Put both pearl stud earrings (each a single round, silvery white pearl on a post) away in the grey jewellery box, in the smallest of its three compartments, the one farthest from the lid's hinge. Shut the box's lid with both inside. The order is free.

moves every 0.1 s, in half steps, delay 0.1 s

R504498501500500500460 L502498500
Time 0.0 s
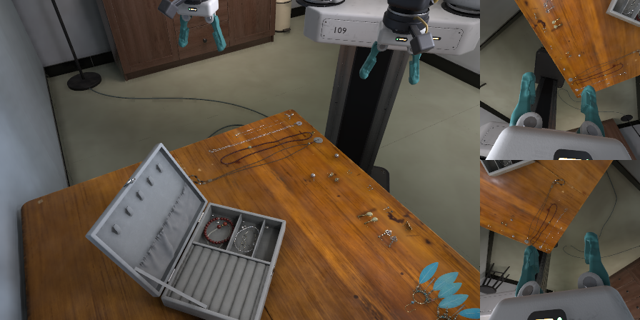C542 R480572427500600500405500530072e532481471 L570576395500600500405500530072e617482441

R518510500498492500460 L508498499
R544532500496478499460 L516498498
R573554500494464499500 L525498495
R595570501494454501500 L531498494
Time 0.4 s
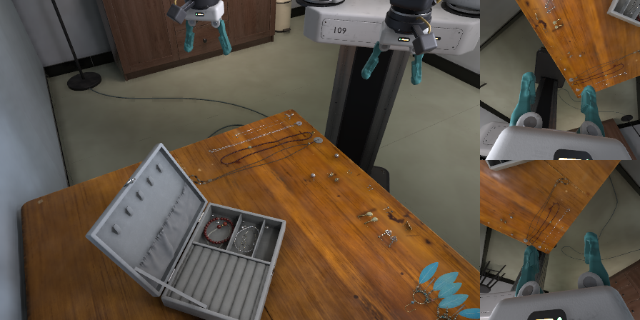C542 R484576427500600499403501522066e533481472 L571576394500600500405500530072e618482441

R605576500492450501472 L536500491
R607580500492448501500 L538498489
R607580500494448499500 L540500489
R607580500496448499500 L542498488
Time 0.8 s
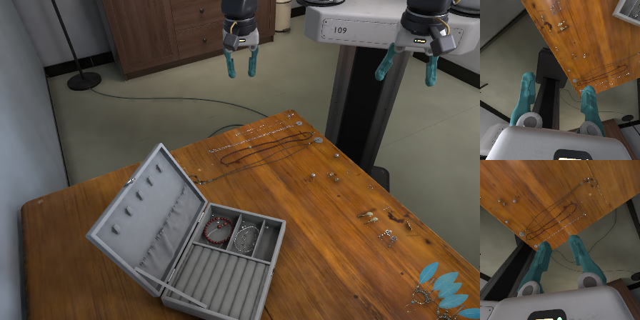C542 R503591427501600494400500490028e535480471 L577576392500600500405500530072e620481441

R609580501496446499500 L544500488
R609578499498448500500 L544498488
R613578499500448500500 L546498488
R611578501502448500500 L546498486
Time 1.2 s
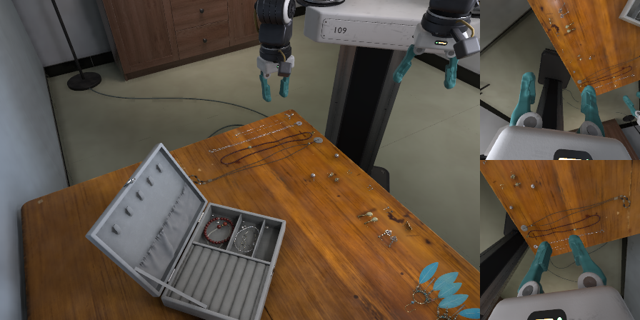C542 R523607426503600494410500457028e533484464 L585576390500600500405500530072e623480442

R609578501502446500500 L546498486
R609580501502444502500 L546500488
R605580498501444504500 L544500490
R603582500501446504500 L542498490
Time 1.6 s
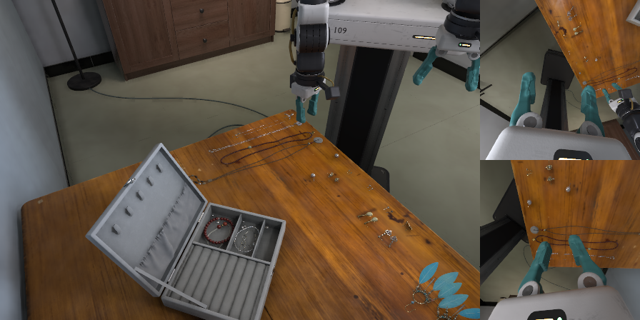C542 R543622426504600497430501429028e538492447 L593577387500600500405500530072e626479442

R593578501501450504500 L538498489
R581572501501456504500 L536498491
R563564500501464504500 L531498492
R544554500500476502500 L527498494
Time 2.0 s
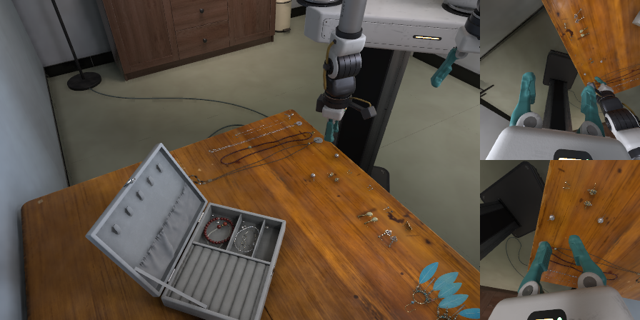C542 R558635426502600499453500412028e556505433 L599576385500600500405500531072e628479443

R524538501500486502500 L517498496
R510518501
hold
hold
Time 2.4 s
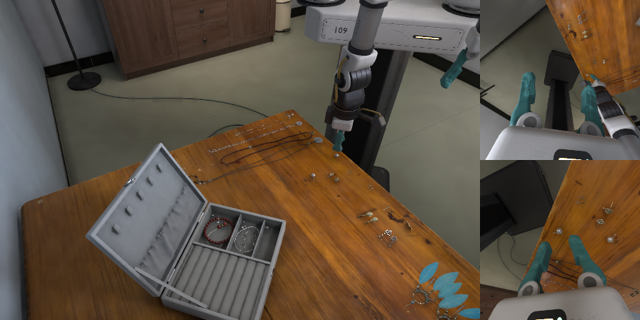C542 R564643426501600500464500407028e565513429 L603576384500600500405500530072e629479443

hold
hold
L501498504
R500498502
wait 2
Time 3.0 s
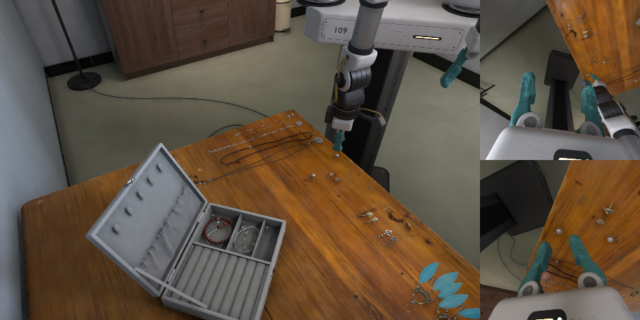C542 R564643426501600500464500407028e565513429 L603576384500600500405500530072e629479443

R500498502500504500500
R502504502500522500500
R502512502500544500500
R502516502500558500500
R502516502500564500500
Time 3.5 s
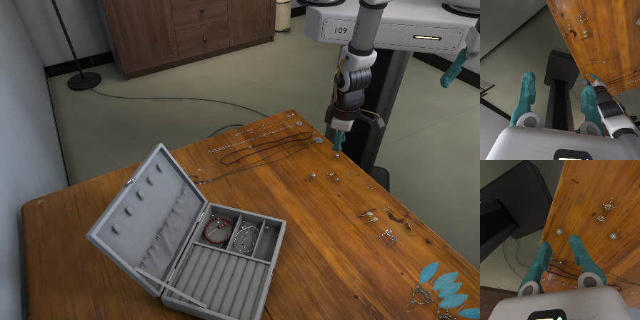C542 R564644426501600500452500412028e565514429 L603576384500600500405500530072e629479443

R502516502500564500500
R502516502500564500500
R502516502500564500500
R502518502500560500500
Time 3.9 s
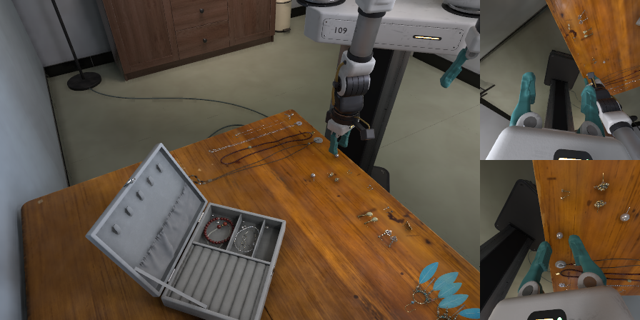C542 R565647426500600500424500435028e564517427 L603576384500600500405500530072e629479443

R502524502500540500500
R500528502
R500524502
R500518502500500500479
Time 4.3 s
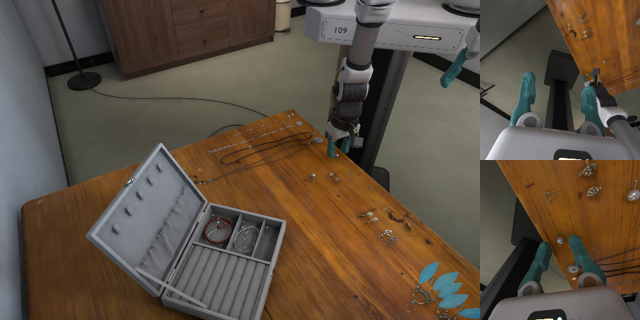C542 R565652426500600500407500463028e563522425 L603576384500600500405500530072e629479443

hold
R500504502
L500498502
hold
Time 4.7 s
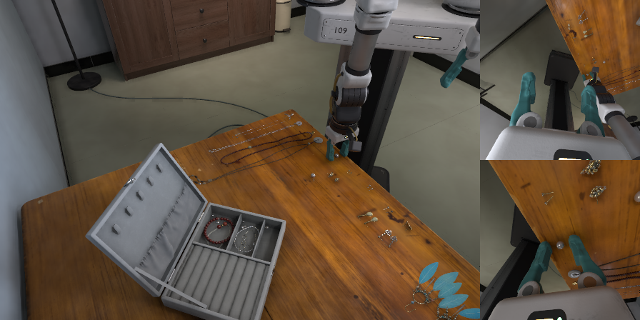C542 R565655426500600500407500464026e563524424 L603576384500600500405500530072e629479443

hold
hold
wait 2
R500490500
R500478500
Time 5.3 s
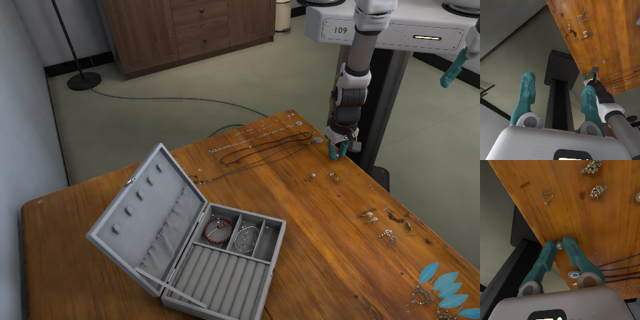C542 R565655426500600500407500463010e563525424 L603576384500600500405500530072e629479443

R500458502
R502448502
R502458502
R500480502
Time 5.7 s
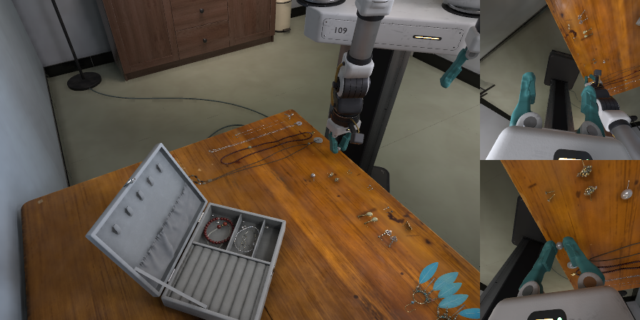C542 R565647426500600500407500463010e563518426 L603576384500600500405500530072e629479443

hold
hold
hold
R480494471498490502500
